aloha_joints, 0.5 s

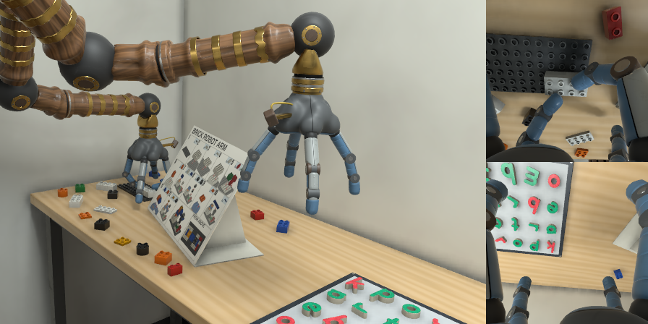R joints -73 50 77 95 -50 -103 -103, 631 26 268, 0 0 -100, 0 100 0, 195, tips 0 -110 179, 109 0 179, 0 109 179, -109 0 179. L joints -48 -32 84 89 32 -86 137, 271 713 31, 0 0 -100, 99 -10 0, 25, tips 0 22 163, 133 0 167, 0 -23 163, -133 0 168. Torso joints 584. Base. Camera 429 -851 540, 10 96 -25, 99 -9 5
[-0.845, -0.561, 1.470, 1.553, 0.557, -1.497, 2.388, 0.13, 0.000, 0.022, 0.163, 0.133, 0.000, 0.167, 0.000, -0.023, 0.163, -0.133, 0.000, 0.168, -1.271, 0.879, 1.346, 1.663, -0.876, -1.798, -1.797, 1.00, 0.000, -0.110, 0.179, 0.109, 0.000, 0.179, 0.000, 0.109, 0.179, -0.109, 0.000, 0.179, 0.584, 0.000, 0.000, 0.000]

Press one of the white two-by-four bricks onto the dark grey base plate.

[-0.853, -0.554, 1.471, 1.526, 0.551, -1.476, 2.382, 0.05, 0.000, 0.021, 0.162, 0.134, 0.000, 0.167, 0.000, -0.020, 0.162, -0.133, 0.000, 0.167, -1.271, 0.880, 1.345, 1.660, -0.877, -1.797, -1.795, 1.00, 0.000, -0.110, 0.179, 0.109, 0.000, 0.179, 0.000, 0.109, 0.179, -0.109, 0.000, 0.179, 0.583, 0.000, 0.000, 0.000]
